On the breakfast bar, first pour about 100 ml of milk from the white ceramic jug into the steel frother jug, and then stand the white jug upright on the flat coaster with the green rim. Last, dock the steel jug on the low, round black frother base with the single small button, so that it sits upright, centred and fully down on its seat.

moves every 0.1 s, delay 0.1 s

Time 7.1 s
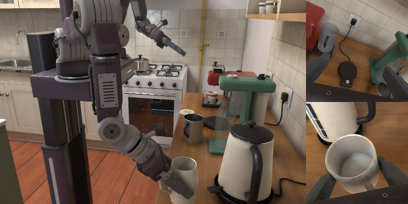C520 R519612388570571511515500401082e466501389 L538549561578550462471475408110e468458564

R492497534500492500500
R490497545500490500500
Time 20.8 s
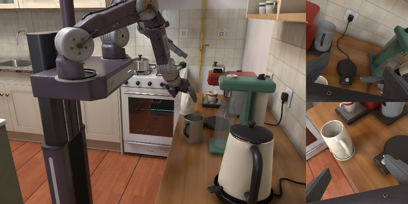C520 R538601531541573554579501438109e489491480 L539554556573553457463478410110e474460565

R493492443498507502500 L509530462508515502500
R493491443498508503500 L508531461508516503500
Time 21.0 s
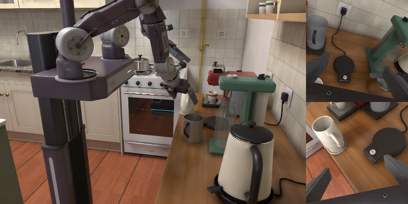C520 R537599519543575551575501434109e489487474 L542560548568557453454483413110e481462565

R493491443498508503500 L506531461509516503500
R492491443498507502500 L504531460509516502500
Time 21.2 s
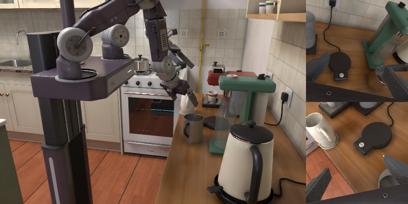C520 R535597507545576547572501430109e489483467 L543567540561561449444487418110e487465563

R492491443498507502500 L502531460509515502500
R492491444498508502500 L499531461509515502500
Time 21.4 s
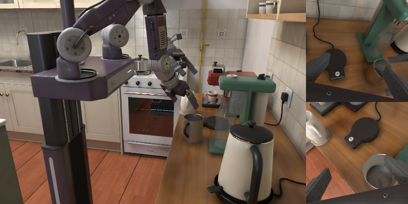C520 R534595496546577544568501427109e488480460 L544574532554565446435491424110e494469560

R493490444498508502500 L497531461509516502500
R492490444498508502500 L494531461508516503500
